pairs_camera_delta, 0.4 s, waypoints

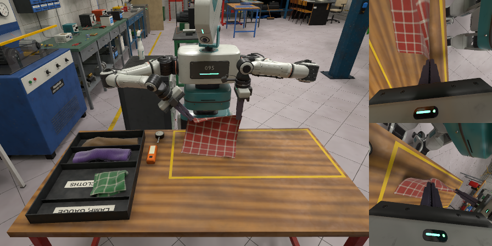R 30 -28 1134, 65 59 49, 71 -70 -11, 2. L 269 -32 1129, 3 83 55, 1 -55 83, 2. Base. Camera 1535, -2 -85 -53

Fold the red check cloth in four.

R: position x=+0 y=+0 z=+15 rotation rx=+2.1 ry=-1.2 rz=+0.4 grip=-2 | L: position x=+1 y=+1 z=+14 rotation rx=+3.0 ry=-0.2 rz=+0.1 grip=-2 | base forward=+0 left=+0 turn_left=+0.0
